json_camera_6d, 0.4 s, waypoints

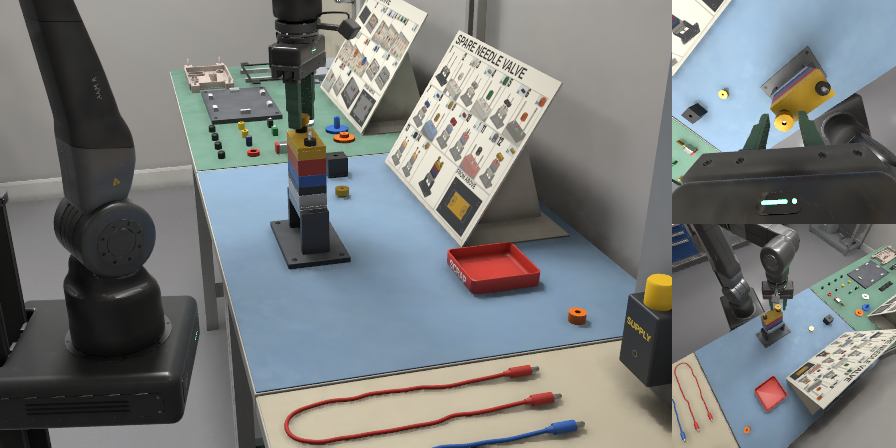R -55 -171 1327, 2 91 41, -34 39 -85, 41. Base. Camera 598, -1 -91 -41
{"arm": {"position": [-0.055, -0.171, 1.327], "rotation": [0.938, 0.124, -0.323, -0.345, 0.391, -0.854], "gripper": 0.041}, "base": [0.000, 0.000, 0.000]}

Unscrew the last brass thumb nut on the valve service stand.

{"arm": {"position": [-0.055, -0.171, 1.328], "rotation": [0.661, 0.294, -0.691, -0.750, 0.281, -0.599], "gripper": 0.041}, "base": [0.000, 0.000, 0.000]}
